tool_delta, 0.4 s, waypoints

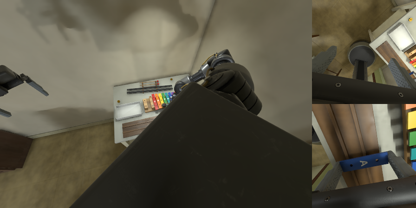R 141 758 391, 0 100 0, -24 1 97, 93. L -473 315 209, 0 100 0, 66 0 75, 110. Base. Head -49 57. Camera 819, 0 84 54, 100 0 0

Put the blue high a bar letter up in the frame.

R351551486500500500495 L500500500 B500500500 E501500
